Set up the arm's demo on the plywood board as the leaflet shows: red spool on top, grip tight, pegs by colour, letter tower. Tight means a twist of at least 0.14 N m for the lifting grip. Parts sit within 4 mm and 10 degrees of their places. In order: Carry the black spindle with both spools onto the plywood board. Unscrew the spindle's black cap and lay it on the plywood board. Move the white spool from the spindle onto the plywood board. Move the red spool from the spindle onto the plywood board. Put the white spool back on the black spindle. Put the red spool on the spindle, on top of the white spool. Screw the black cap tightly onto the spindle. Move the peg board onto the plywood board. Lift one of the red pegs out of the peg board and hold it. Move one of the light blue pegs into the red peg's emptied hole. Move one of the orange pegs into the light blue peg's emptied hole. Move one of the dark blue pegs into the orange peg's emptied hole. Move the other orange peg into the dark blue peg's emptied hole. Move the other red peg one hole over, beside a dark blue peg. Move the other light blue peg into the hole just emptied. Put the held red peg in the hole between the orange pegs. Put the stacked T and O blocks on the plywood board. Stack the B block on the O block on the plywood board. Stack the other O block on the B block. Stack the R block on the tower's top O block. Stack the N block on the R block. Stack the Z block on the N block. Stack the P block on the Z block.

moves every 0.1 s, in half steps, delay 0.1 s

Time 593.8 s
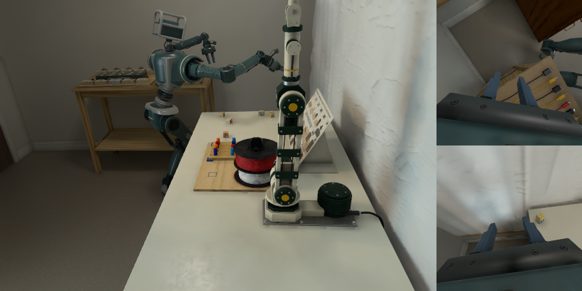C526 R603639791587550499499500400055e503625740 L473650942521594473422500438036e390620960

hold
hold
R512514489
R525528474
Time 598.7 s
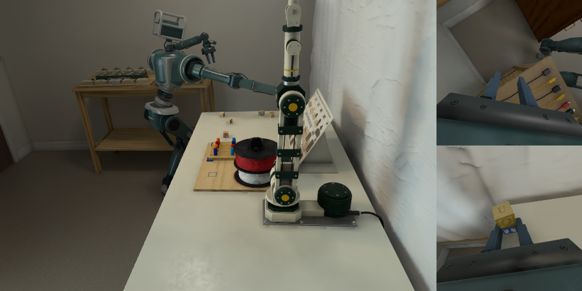C526 R632684757586551503504500400029e512638755 L473650942521594473422500437036e390620959

R457424518502456500500
R450412522502448500500
R445406527502444500500
R446406525502446498500
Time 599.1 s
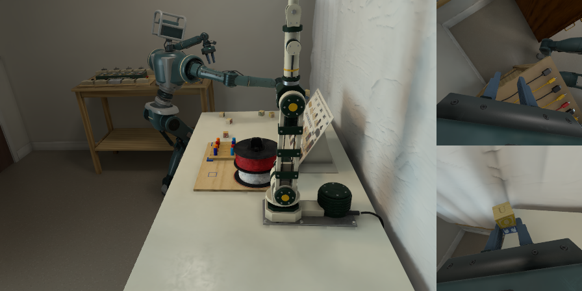C526 R623668760581551529533500406029e504631742 L473650942521594473422500438036e390620959

R451418519502452498500
R464440514502464500500
R479464509500478500500
R491484504500490500500
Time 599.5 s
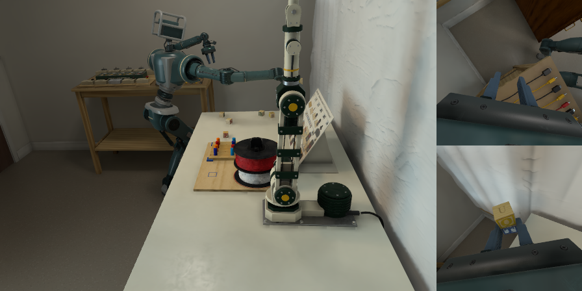C526 R614653764569550552560500420029e502628740 L473650942521594473422500437036e390620959

R498496500
hold
hold
hold
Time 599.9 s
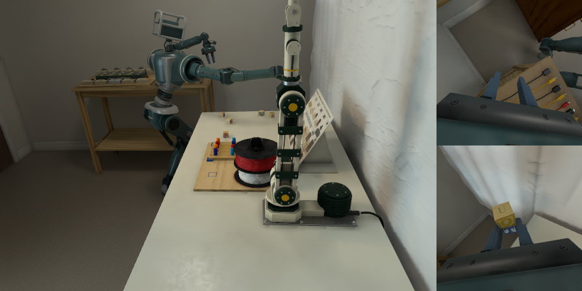C526 R613652764568550554562500422029e502628740 L473650942521594473422500437036e390620959

hold
B495499500
B485496500
R498498498 B472493500
B459490500
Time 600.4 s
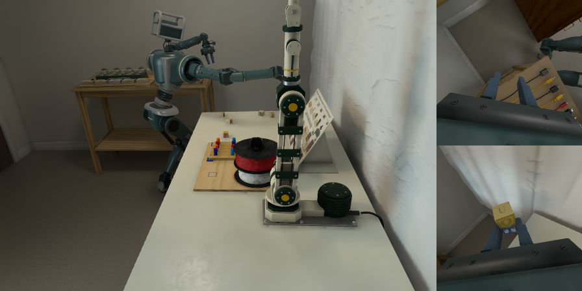C526 R608652758568550554562500422029e498628735 L468651935521594473422500438036e386620954

B450487500
B445486500
B443486500
B446487500
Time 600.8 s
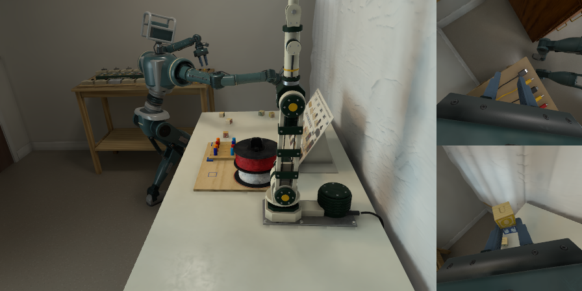C526 R593652737568550554562500422029e483628715 L453650914521594473422500438036e371620935

B454488500
B465491500
B476494500
B490497500
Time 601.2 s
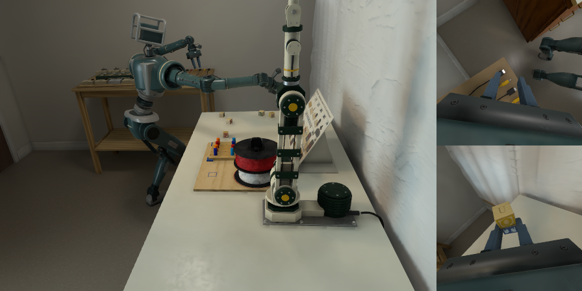C526 R584651725568550554562500422029e473628701 L444650903522594473422500437036e361620921

B498498495
B498496485
B493493473
B489489463
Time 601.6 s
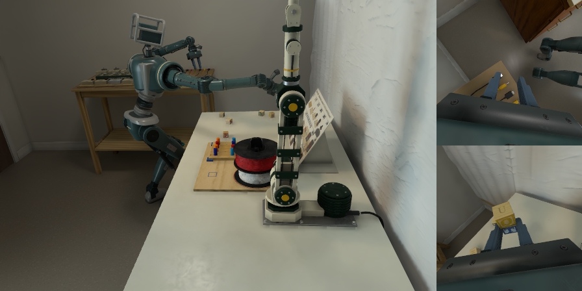C526 R580652710571550550558500418029e468628694 L450650896520594472418500442036e366620919

B486486453
B484484445
B482483437
B480481431
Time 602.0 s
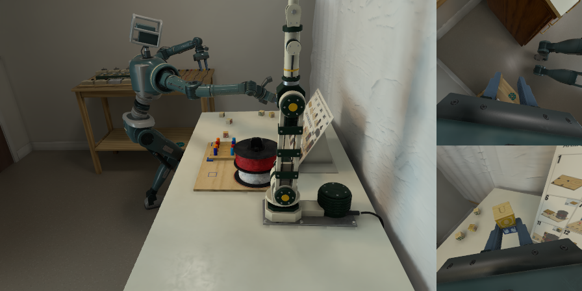C526 R564652671577550539545500410029e449628670 L464651874515594469411500455036e386620909

B479479427
B478479425
B478479424
B478479424
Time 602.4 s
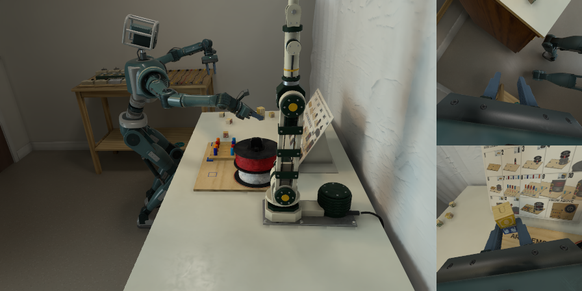C526 R523651611585550517520500402029e417628643 L479650833507594466402500480036e410620889

B479480426
B480481430
B482482437
B485484445
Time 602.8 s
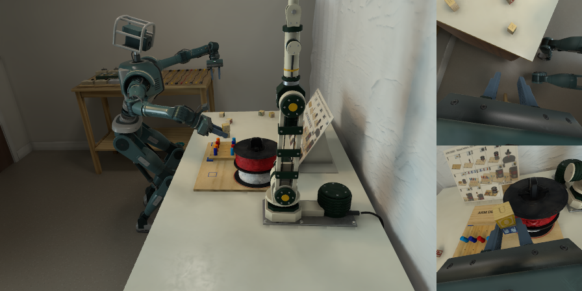C526 R485652575587550501501500400029e381628624 L483650801500594466400500498036e428620866

B487487453
B490490462
B493493473
B496496484
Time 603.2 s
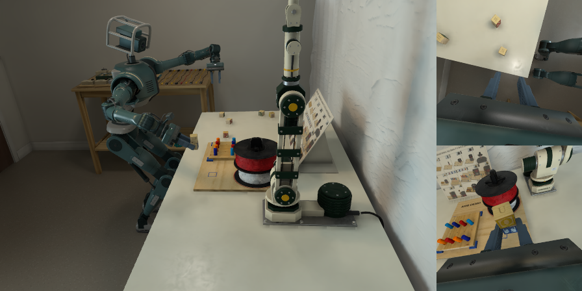C526 R457652556586550491489500401029e360628618 L482650781496594466401500511036e436620852

hold
hold
R510514510 B500500500
R523534519
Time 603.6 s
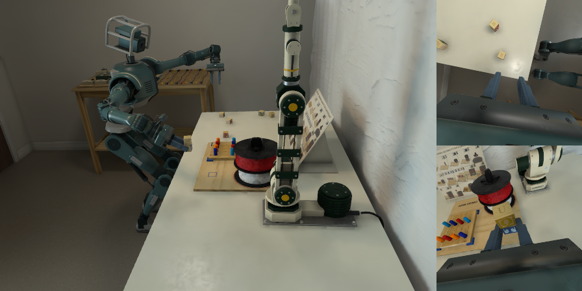C526 R456653556586550490488500401029e359628617 L482650780496594466401500512036e436620851

R537556528
R550570538
R558582546500498500500
R560586548
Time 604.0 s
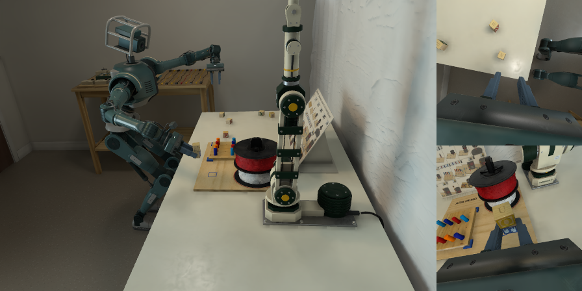C526 R467670565586550491489500401029e362632617 L482650779496594466401500512036e436620851

R560584548
R553576543
R536560531
R520544516
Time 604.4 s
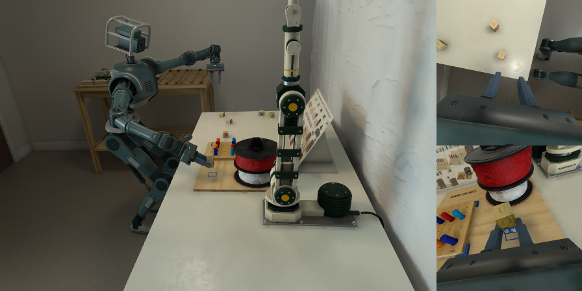C526 R477684573586550490489500401029e370640619 L482650779496594466401500512036e436620851

R508524506
R502506502
hold
hold
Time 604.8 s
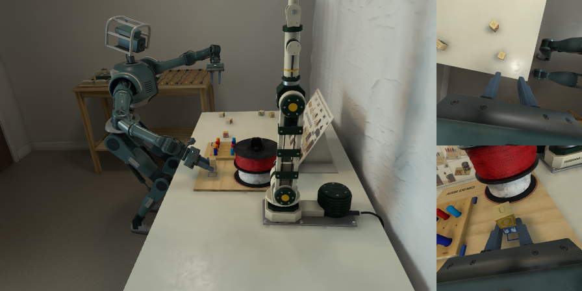C526 R478687573586550490489500401029e371641620 L482650779496594466401500512036e436620851

R495510495500502500500
R492518492500504500500
R494520493
R498518498
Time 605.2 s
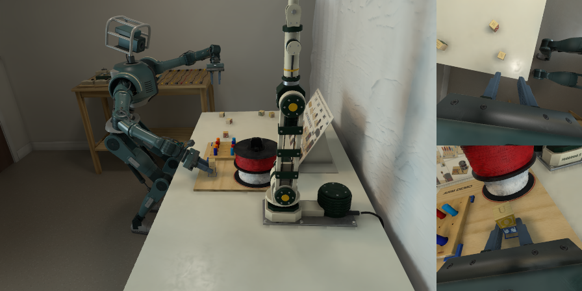C526 R477690572586550489487500401029e371643620 L482650779496594466401500512036e436620851

R500514500
R500510500
hold
hold
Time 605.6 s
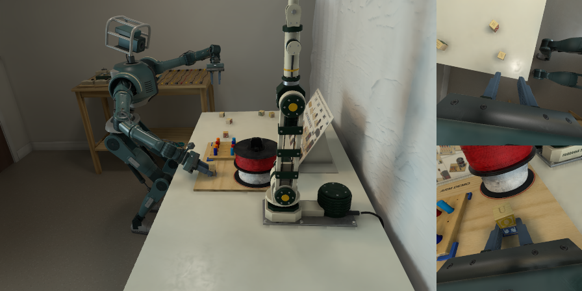C526 R477692572586550489487500401029e372644620 L482650779496594466401500512036e436620851

hold
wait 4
R502502502500500500517
hold
R500500500
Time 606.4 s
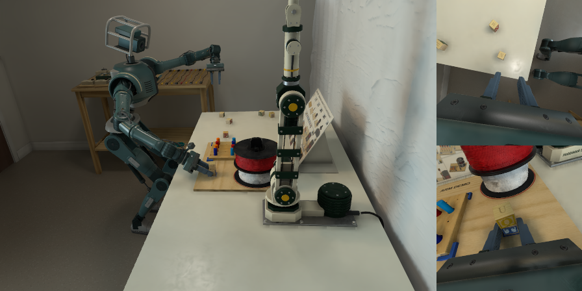C526 R477693572586550489487500401046e372644621 L482650779496594466401500512036e436620851

hold
hold
hold
R500492500500496498500
R500478502500486498500
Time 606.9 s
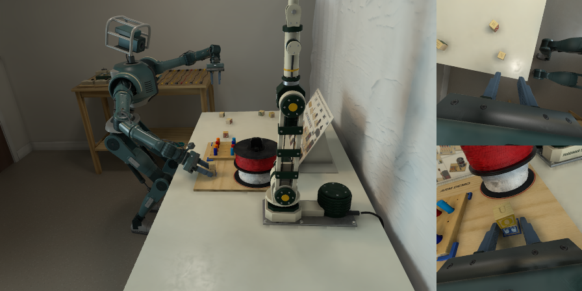C526 R477692572586550490488500401046e372644620 L482650779496594466401500512036e436620851

R500468502500480500500
R502464502500480500500
R502474502500484500500
R500488502
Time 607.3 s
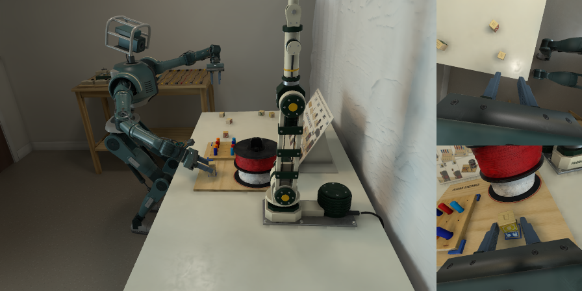C526 R477685573587550502502500400046e375643621 L482650779496594466401500512036e436620851

hold
hold
hold
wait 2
R502500498
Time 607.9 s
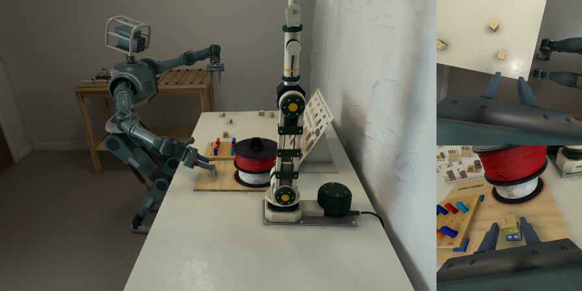C526 R477685573587550502503500400046e375643621 L482650779496594466401500512036e436620851

hold
hold
hold
R500500500500500500460
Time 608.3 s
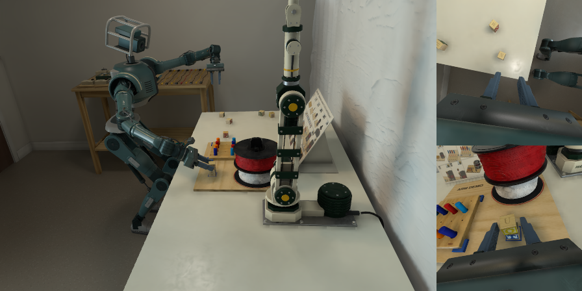C526 R478685573587550502503500400046e376643621 L482650779496594466401500512036e436620851

R500500500500500500460
R500500500500500500460
hold
hold
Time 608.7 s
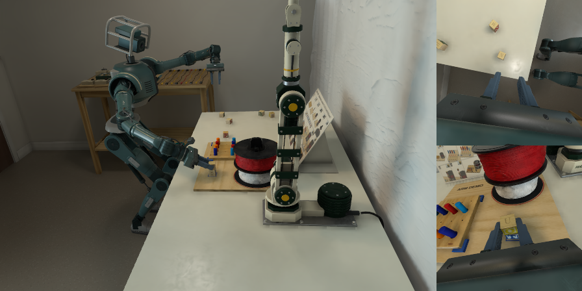C526 R478685573587550502503500400028e376643621 L482650779496594466401500512036e436620851

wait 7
R500498500
R500496500
R500496498500506500500
R500498498500514500500
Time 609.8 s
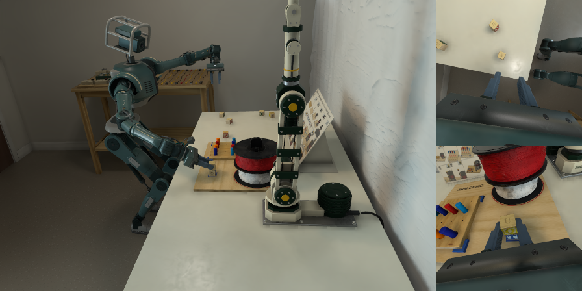C526 R478684572587550499499500400028e375643621 L482650779496594466401500512036e436620851

R498498500500520500500
R498498498500522500500
R500498498500516500500
R500498500
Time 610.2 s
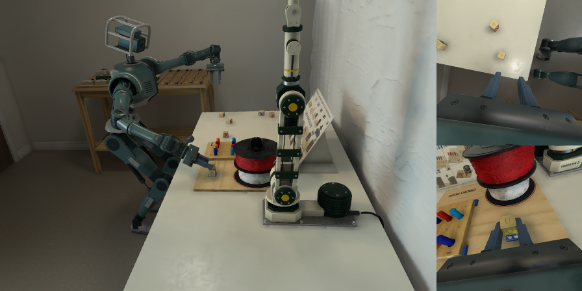C526 R477684572586550488486500401028e370640619 L482650779496594466401500512036e436620851

hold
hold
hold
R502502500
R502504498
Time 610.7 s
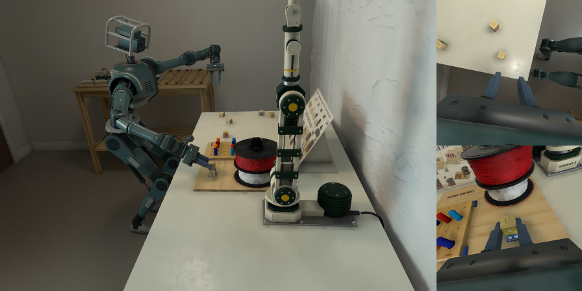C526 R477684572586550488486500401028e370640619 L482650779496594466401500512036e436620851

R502506498
R500508500
R500506500
hold
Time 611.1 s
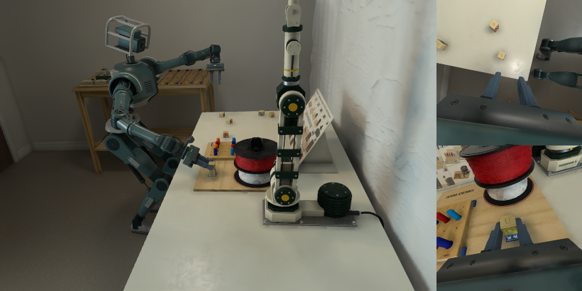C526 R478685572586549488486500401028e370641619 L482650779496594466401500512036e436620851

R500504500500500502500
hold
hold
R500504500500500500528 L500500500500500500520
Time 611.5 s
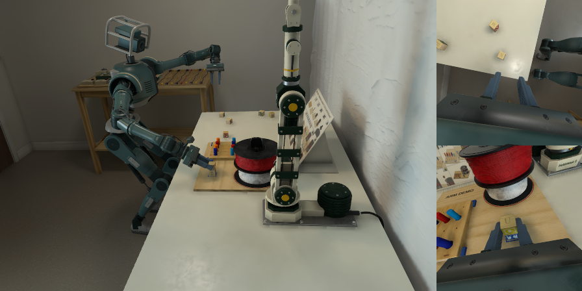C526 R478685572586550488486500401028e370640619 L482650779496594466401500512036e436620851

hold
hold
hold
hold
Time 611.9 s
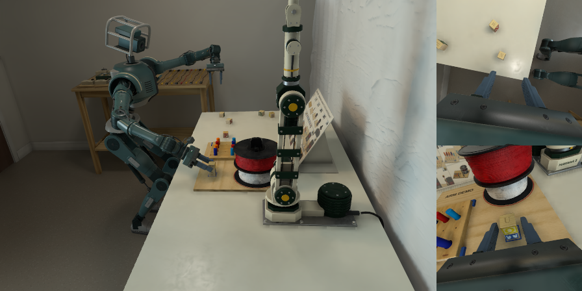C526 R478685572586550488486500401056e370641619 L482650779496594466401500512056e436620851

hold
R500496500 L500500502500498500500
R500482500 L502504516500490500500
R500464500 L502510536500478500500
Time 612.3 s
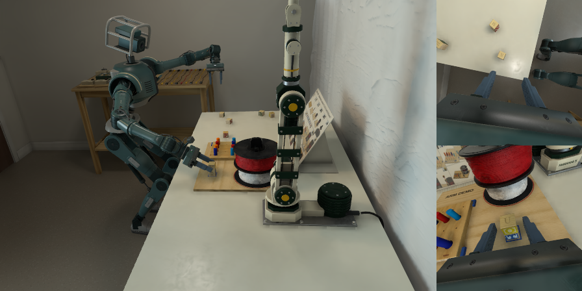C526 R478684572586550488486500401056e370640619 L482651781497594466400500508056e435620853

R500454500 L504516563500462500500
R500452500 L507522585500448500500
R500456500 L509526601500440500500
R500462500500500502500 L508526609500436500500
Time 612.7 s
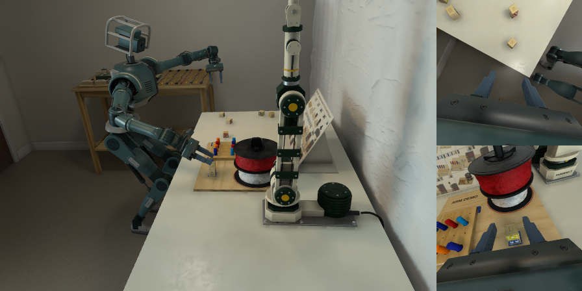C526 R478674572586550488486500401056e368636618 L484655798510594467404500472056e425623865

R500478500 L507526613500434500500
L507528613500432500500
L507528613500432500500
L506528616500432500500
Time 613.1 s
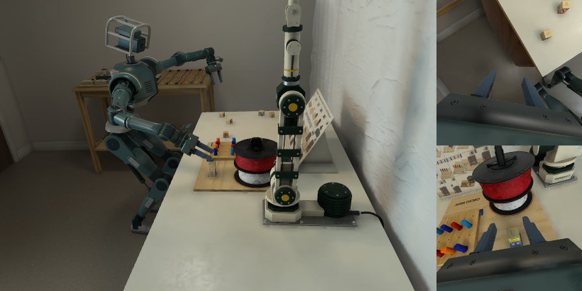C526 R478671572586550488486500401056e368635618 L485661824525594477431500428056e410625876

L506526618500434500500
L506528616500434500500
L506528616500432500500
L503528614500434500500
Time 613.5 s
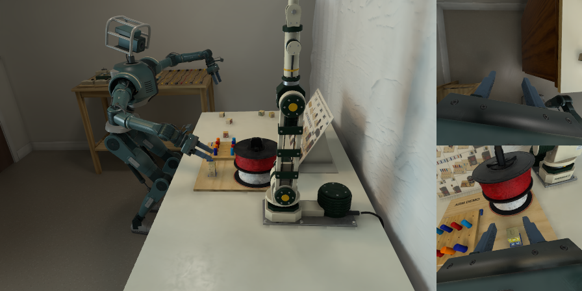C526 R478671572586550488486500401056e368635618 L486668853533594494483500402056e399626881

L504526616500434500500
L502528616500432500500
L501528615500432500500
L500528617500432500500
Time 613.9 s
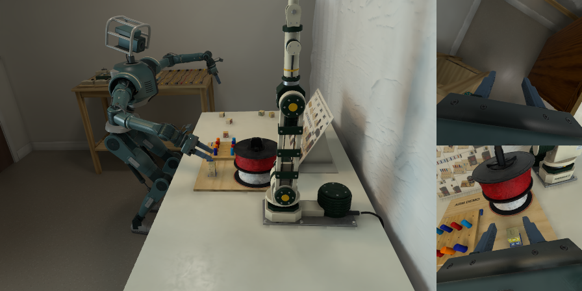C526 R478671572586550488486500401056e368635618 L486674879532594511534500406056e395627883

L500528617500434500500
L500528615502434500500e516498496
L501526613502432500500
L501524611500434500500
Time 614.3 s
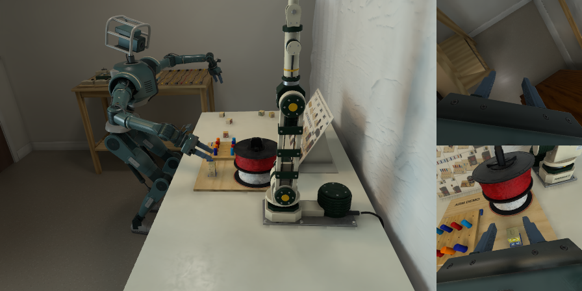C526 R478671572586550488486500401056e368634618 L486681905522594526576500436056e398627881

L497526597500442500500
L500520580502452500500
L502512555502468500500
L503506530500480500500
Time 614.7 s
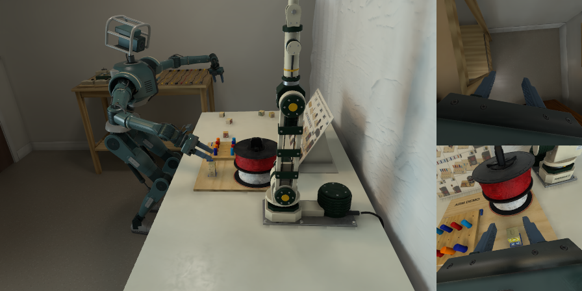C526 R478671572586550488486500401056e368634618 L485684920513594532592500461056e408629877

L501502514
hold
hold
hold
hold
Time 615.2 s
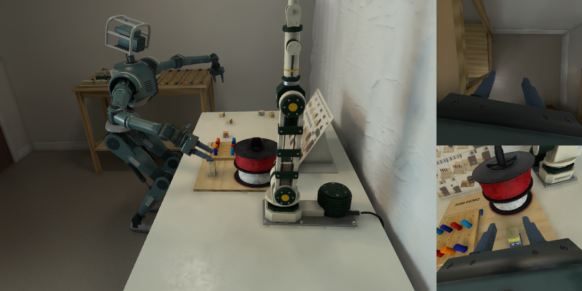C526 R478671572586550488486500401056e368634618 L486685922512594532594500465056e409629876

B501497498
B502493495
B504488492
B506483489
B507479487
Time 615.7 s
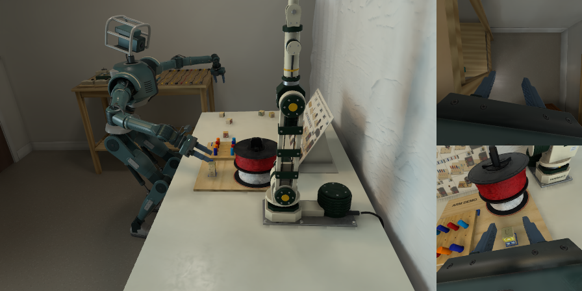C526 R475671566585550487485500401056e366634613 L489685915512594532593500463056e413629870

B508475484
B509471481
B509468479
B510466478
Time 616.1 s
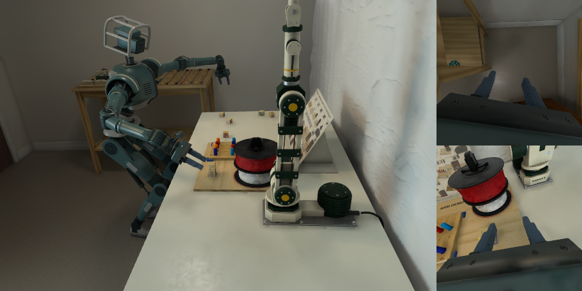C526 R467671548585550482479500402056e360634599 L500685896514594531591500458056e422629853

B511465478
B511464477
B511464476
B511464476
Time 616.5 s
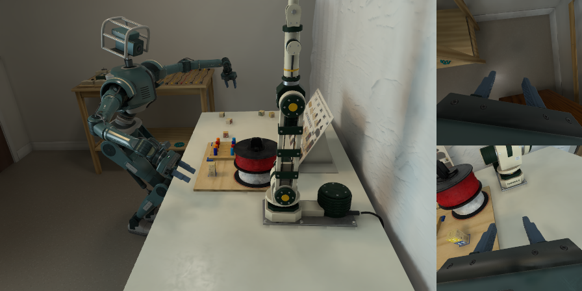C526 R455671524583550476473500404056e352634583 L512685869516594530588500452056e432629832

B511465478
B510467479
B509470480
B508473483
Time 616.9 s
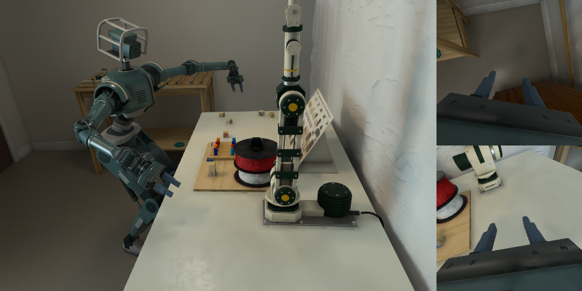C526 R442671501581550471466500406056e343634568 L523685842518594529584500446056e439629811

B507477485
B506481487
B505485490
B503490494
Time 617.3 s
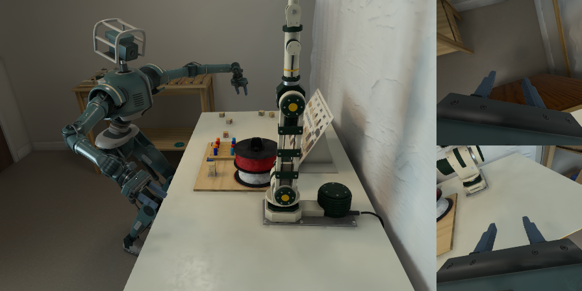C526 R432671488580550467462500408056e337634560 L528685824519594528582500442056e443629798

B502495497
B502498499
B505495500
B510489500
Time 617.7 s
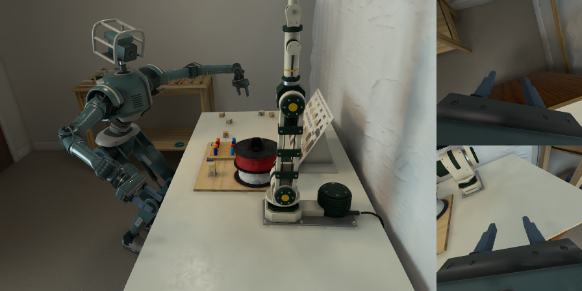C526 R431671485580550466461500408056e337634557 L529685820520594528581500442056e444629796

B515483500
B520478500
B524474500
B527470500
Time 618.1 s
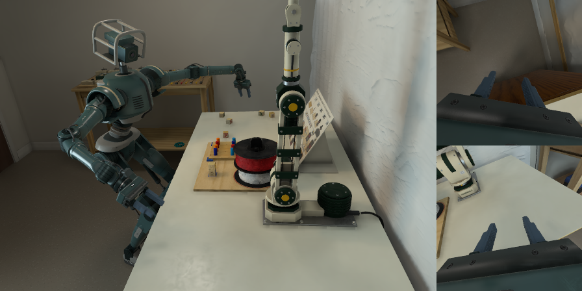C526 R435671473580550466461500408056e341634546 L534685808520594528581500442056e449629784

B529468499
B531466499
B532465500
B533464500
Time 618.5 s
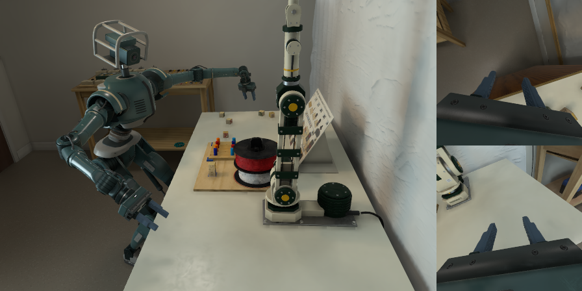C526 R441671456580550466461500408056e348634527 L540685791520594528581500442056e456629765

B532465500
B530467500
B528470500
B525473499
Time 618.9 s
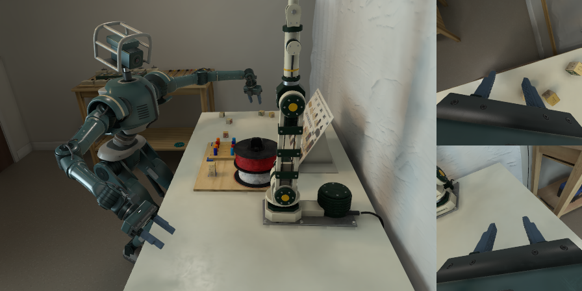C526 R449671435580550466461500408056e356634508 L548685770520594528581500442056e463629746

B522476499
B518480500
B513485500
B508491500
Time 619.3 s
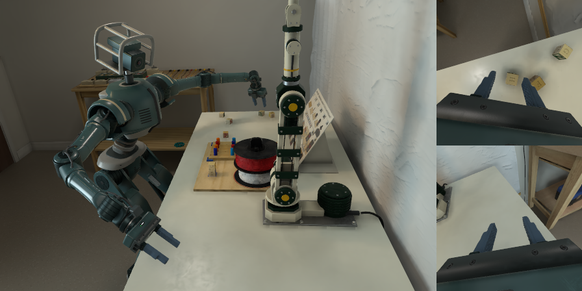C526 R453671424580550466461500408056e360634497 L553685759520594528581500441056e467629735

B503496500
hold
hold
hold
